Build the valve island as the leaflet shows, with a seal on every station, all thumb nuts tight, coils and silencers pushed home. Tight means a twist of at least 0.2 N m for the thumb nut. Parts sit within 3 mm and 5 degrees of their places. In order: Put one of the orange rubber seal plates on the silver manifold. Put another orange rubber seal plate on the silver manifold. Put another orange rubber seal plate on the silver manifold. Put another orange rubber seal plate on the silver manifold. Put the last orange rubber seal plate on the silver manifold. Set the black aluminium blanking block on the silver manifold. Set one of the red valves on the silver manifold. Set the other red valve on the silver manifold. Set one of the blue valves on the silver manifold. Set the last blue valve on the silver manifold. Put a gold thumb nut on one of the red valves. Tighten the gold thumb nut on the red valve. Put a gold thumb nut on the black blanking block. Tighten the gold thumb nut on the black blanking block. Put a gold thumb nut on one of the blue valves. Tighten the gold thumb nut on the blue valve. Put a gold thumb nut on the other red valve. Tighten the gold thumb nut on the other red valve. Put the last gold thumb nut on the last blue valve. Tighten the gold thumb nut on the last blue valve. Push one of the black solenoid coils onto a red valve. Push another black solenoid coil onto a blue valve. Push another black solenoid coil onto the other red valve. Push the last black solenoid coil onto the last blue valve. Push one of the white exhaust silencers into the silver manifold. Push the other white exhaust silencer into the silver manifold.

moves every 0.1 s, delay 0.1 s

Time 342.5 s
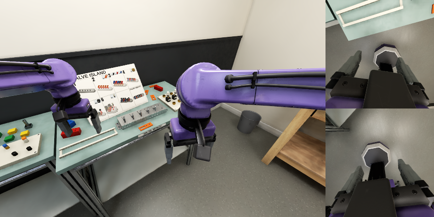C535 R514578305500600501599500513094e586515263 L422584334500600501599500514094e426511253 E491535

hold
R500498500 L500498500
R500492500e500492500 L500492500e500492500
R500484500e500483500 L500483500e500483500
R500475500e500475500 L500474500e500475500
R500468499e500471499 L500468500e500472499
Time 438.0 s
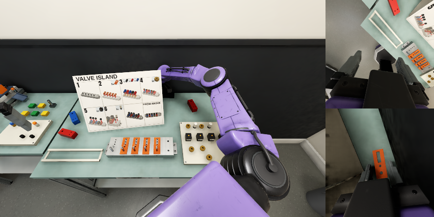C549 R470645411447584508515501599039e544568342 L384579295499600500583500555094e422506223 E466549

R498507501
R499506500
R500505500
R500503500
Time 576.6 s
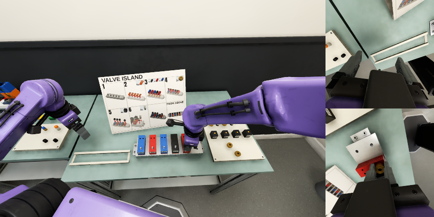C549 R525632311500600499469499405024e547514262 L406615322500600501583501444091e368592254 E514549

R500499500500515500500
hold
hold
hold
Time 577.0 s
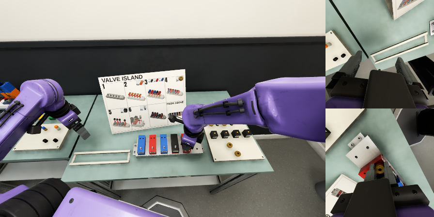C549 R525632311500600499457499410024e545514261 L406615322500600501583501444091e368592254 E514549

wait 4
R500498500
hold
hold
R500498500500500500514
R500498500500500500507
R500499499
R500501499
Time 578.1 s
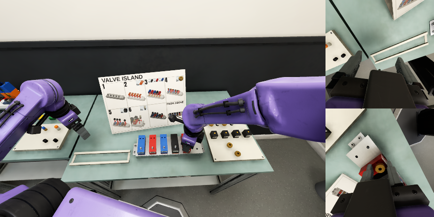C549 R524632311500600499457499410030e545514261 L406615322500600501583501444091e368592255 E514549

R500501499500498500500
R500501499500487500500
R500500499500473500500
R500500500500456500500
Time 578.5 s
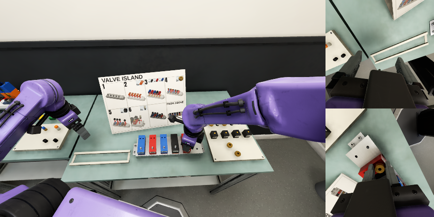C549 R525632311500600499463499407031e547514262 L406615322500600501583501444091e368592254 E514549

R500500501500443500500
R500500501500435500500e533507512
R500500500500432500500
R500500500500431500500
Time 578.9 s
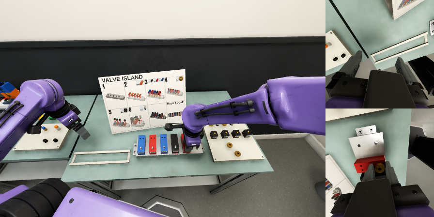C549 R525632311501600499524499403031e556515265 L406615322500600501583501444091e368592254 E514549

R501500500500431500500e537513513
R500500500500431500500
R501500501500431500500
R501500501500431500500e536520512
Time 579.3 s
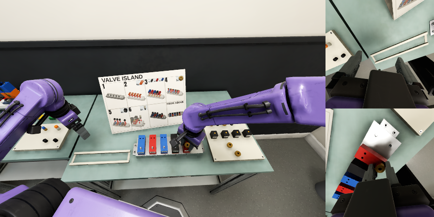C549 R525632312501600500585499448031e567520269 L406615322500600501583501444091e368592255 E514549

R501500500500430500500
R500500500500430500500e535524512
R500500500500431500500
R500500501500431500500e530526510
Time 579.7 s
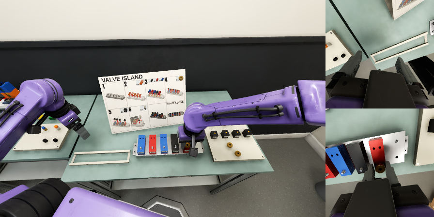C549 R524632313501600501597499523031e578527273 L406615322500600501583501444091e368592254 E514549

R500500501500431500500
R500500500500430500500e526528508
R500500500500430500500
R500500500500430500500e522528506
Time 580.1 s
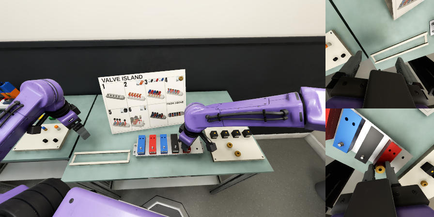C549 R523632313500600501561499579031e585533275 L406615322500600501583501444091e368592254 E514549

R500500500500431500500
R500500500500431500500e518528505
R501500500500431500500
R501500500500430500500
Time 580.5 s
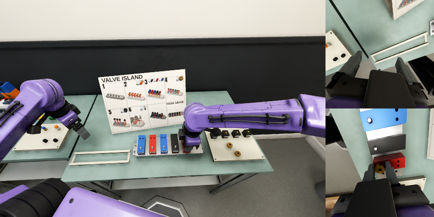C549 R522632312499600500479500598031e593544277 L406615322500600501583501444091e368592254 E514549

R501500500500430500500e514527503
R500500500500430501500
R500500500500430501500
R500500500500430500500e509526502
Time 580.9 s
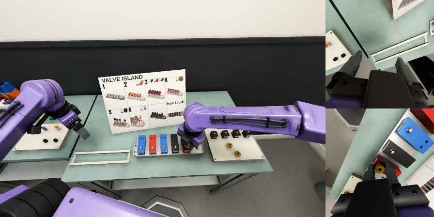C549 R523632311499600499416500554031e597553278 L406616322500600501583501444091e368592254 E514549

R500500500500430500500
R499501500500431500500
R500500500500431500500e506524501
R500501500500430500500
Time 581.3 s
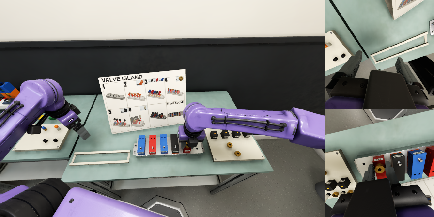C549 R523632311500600499402500480031e599560279 L406615322500600501583501444091e368592255 E514549

R501501500500432500500
R501501500500441500500e504521500
R501500500500453501500
R500500500500470501500
